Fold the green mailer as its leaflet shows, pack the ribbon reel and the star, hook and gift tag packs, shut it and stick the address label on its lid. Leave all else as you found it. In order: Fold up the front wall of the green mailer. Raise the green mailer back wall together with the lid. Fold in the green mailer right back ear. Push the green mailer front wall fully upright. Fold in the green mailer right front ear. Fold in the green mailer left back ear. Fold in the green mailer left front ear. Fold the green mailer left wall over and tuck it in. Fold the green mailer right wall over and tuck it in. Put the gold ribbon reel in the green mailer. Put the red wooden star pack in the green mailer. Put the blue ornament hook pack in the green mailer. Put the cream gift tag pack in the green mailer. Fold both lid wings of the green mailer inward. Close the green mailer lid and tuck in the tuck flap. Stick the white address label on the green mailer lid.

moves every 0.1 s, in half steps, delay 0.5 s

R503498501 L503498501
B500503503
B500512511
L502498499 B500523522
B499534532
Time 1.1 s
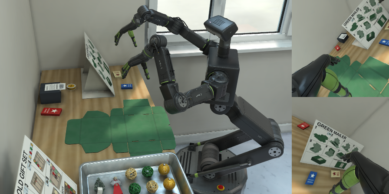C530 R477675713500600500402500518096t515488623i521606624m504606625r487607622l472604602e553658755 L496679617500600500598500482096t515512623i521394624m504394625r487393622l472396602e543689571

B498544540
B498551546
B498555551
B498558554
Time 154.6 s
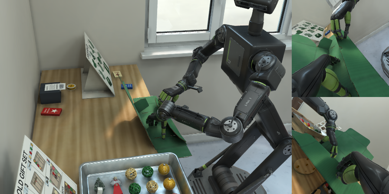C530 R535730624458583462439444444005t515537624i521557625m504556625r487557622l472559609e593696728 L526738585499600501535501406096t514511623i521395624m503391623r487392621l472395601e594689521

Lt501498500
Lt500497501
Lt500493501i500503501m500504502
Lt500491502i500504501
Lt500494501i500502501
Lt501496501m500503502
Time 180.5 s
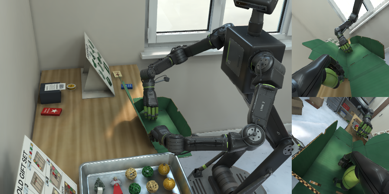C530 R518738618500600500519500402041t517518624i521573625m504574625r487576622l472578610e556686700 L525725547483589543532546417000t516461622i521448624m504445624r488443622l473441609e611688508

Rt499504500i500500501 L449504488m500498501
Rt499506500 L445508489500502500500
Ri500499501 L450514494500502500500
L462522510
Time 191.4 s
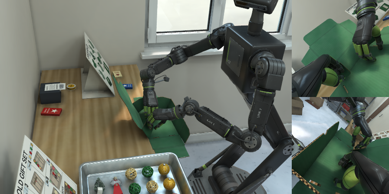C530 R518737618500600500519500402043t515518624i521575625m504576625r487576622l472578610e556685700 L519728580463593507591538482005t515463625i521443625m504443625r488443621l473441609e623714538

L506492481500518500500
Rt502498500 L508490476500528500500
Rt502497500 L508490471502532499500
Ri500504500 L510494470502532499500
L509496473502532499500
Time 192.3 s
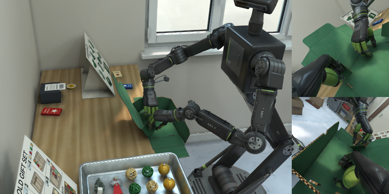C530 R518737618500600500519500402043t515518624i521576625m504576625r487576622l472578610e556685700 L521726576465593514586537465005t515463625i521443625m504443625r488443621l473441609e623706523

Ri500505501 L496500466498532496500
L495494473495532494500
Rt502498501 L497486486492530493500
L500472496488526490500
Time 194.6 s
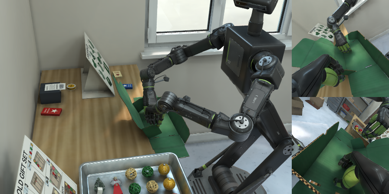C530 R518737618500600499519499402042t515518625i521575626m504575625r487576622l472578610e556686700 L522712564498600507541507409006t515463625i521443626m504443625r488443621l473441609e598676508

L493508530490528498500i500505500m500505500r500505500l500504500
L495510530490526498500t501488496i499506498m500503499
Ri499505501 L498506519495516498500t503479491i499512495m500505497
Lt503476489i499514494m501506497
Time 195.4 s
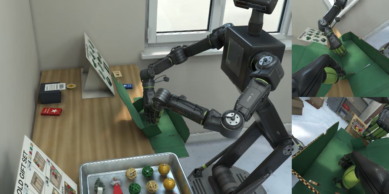C530 R518738618500600500519500402043t515518624i521576625m503575625r487576622l472578610e556686700 L521715570499600500523500403000t514458625i521448626m504448625r487448621l472446609e590676514

Lt506473484i497520490m501509495
Li497519491
Ri500505500 Li497520490
Lt506471482i497521490
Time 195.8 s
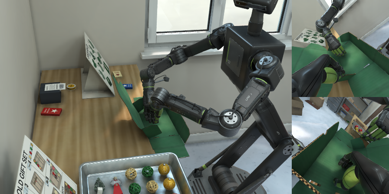C530 R518737618500600499519499402043t515518624i521576626m504575625r487576622l472578610e556686700 L521715571500600500521500402000t514450622i522448626m504449625r488449621l472447609e589676515

Lt506470482
Ri500504500
Lt506471483
Lt505472483i497521490m500509495
Ri500503501
hold
Lt505473484i497519490
Li497519491
Lt506472483i497520490
Lt507470481i498522489m501510495
Ri500503500 Lt507471482i498522489
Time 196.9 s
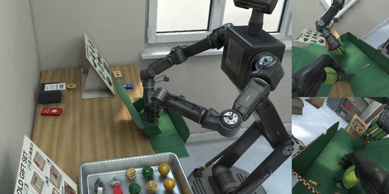C530 R518737618500600500519500402043t515518624i521576625m504575625r487576622l472578610e556685700 L521715571500600500521500402000t514450622i523448626m504449625r488449621l472447609e589676515

hold
hold
Rt500498501 Lt506470481
hold
Ri500502501
hold
Rt500498500
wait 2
L501498502501494502500
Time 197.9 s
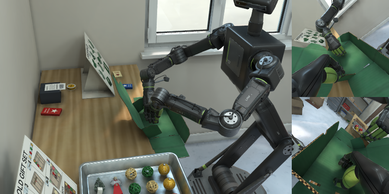C530 R518737618499600500519500402043t515518625i521576625m504575625r487576622l472578610e556685700 L521715571500600500521500402000t514449622i522448626m504448625r488449621l472447609e589676515

L501500502501486502500
L502500499501476502500
L504500498503470501500
L503500501503468501500
L501500502503468501500
Rt500499500 L503500501503468501500
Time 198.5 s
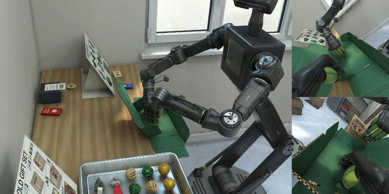C530 R518737618500600499519499402043t515517624i521576626m504575625r487576622l472578610e556686700 L521715571499600500523500403000t514449622i522448626m504448625r488449621l472447609e590676515

L502500499501468502500
L503500501502468504500
Rt499500500i501502500 L503500501504466503500
L503498501503466501500
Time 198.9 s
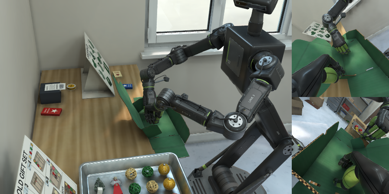C530 R518737618500600499519499402043t515517624i521576626m504575625r487576622l472578610e556686700 L521715570498600501542502409000t514449622i522448626m504448625r488449621l472447609e594677512

L503500501501468502500
Rt499500501 L503500501501468502500
L504500500503468501500
L503500501503474501500e508502498
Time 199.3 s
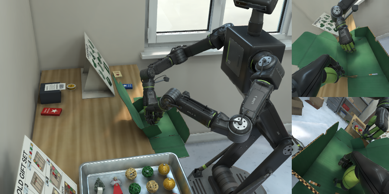C530 R518737618500600499519499402043t515517624i521575626m504575625r487576622l472578610e556686700 L521715571497600502563504422000t514449622i522448626m504448625r488449621l472447609e599679509

L501500502501482502500
Ri500501500 L500498500501490502500
hold
hold
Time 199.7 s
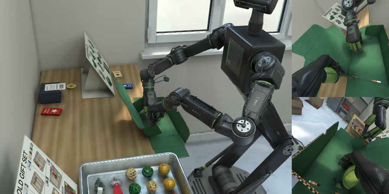C530 R518738618500600499519499402043t515517624i521576625m504575625r487576622l472578610e556686700 L522715570495600503580506441000t514449622i522448626m504448625r488449621l472447609e602681508

hold
hold
hold
Ri500500501 L501500502
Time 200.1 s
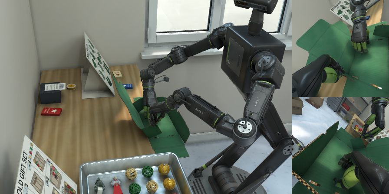C530 R518737618500600500519500402043t515518624i521576625m504575625r487576622l472578610e556685700 L522716570493600504588508453000t514449622i522448626m504448625r488449621l472447609e603681508

L501504502497500499500
L501508502
Rt499501500 L504506503499500498500
L506506504
L509506504t506473483i497520490m500510495
Ri500501500 L513506503t506472483
L513506503t506471482i497521490
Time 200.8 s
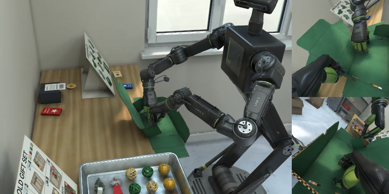C530 R518737618500600500519500402043t515517625i521576625m503575625r487576622l472578610e556685700 L522716570493600503588507453000t514449622i522448626m504448625r488449621l472447609e603681508

L511506504t506476487i497518492m502508496
Rt499501500 L509506504t506475486
L509506504t506477487i497517492
L509506504t505478487i497516492
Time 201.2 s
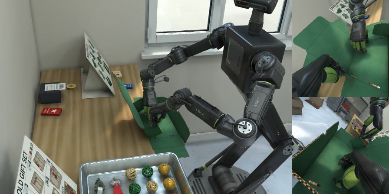C530 R518737618500600500519500402043t515518625i521576626m503575625r487576622l472578610e556685700 L523717571494600503588507453000t513449622i522448626m504448625r488449621l472447609e604682508

L509506504t505477487i496516492
L509506504t505475485i497518491
L508506503t507470481i499522489m501510494
L507508501
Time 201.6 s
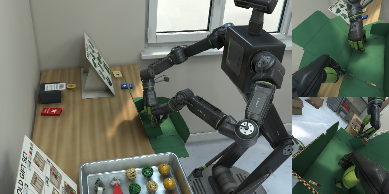C530 R518737618500600500519500402043t515518624i521576625m503575625r487576622l472578610e556685700 L526719571494600503588507453000t514449622i523449626m504449625r488449621l472447609e605683508

L507508501t507469480i497521489m501511494
L506508504t508467478i497522488
L504506503m500512494
Ri500500501 L503504501i497522488
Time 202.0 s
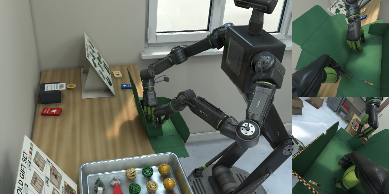C530 R518737618500600500519500402043t515518624i521576625m503575625r487576622l472578610e556685700 L528720572494600503588507453000t513449622i522449625m504449625r488449621l472447609e607683508

Lt507470480i497520489m500511494
Rt499502500 Lt506481489i497515493m503507497
Lt506483490i498514493m503506497
Ri501500500 L501494502501502502500
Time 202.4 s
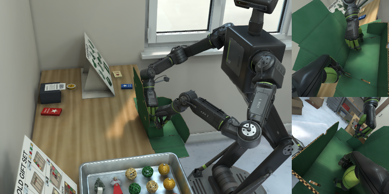C530 R518737618500600500519500402043t515518624i521576625m503575625r487576622l472578610e556685700 L529721572494600503588507453000t514448621i522450625m505448625r488449621l472447609e608684507

L509482504503504505500t505481488i497516492m501508496
L520472504507506510500t506477485i497518491m501509495
L538472496511508517500t506477485
L555480488513510522500t506479487i498517492m502508496
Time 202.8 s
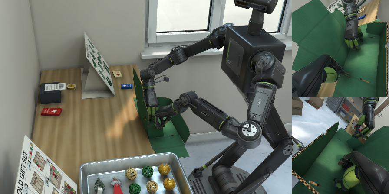C530 R518737618500600499519499402043t515517624i521575626m503575625r487576622l472578610e556685700 L530722572494600503588506453000t513443619i521452624m502450624r487449621l472447609e608684507

L567490477517510525500t506480487
L572496470516510523500t506481488
L576498473514510524500t505482489i497516492
Rt499503501 L575500480513510522500t505481488
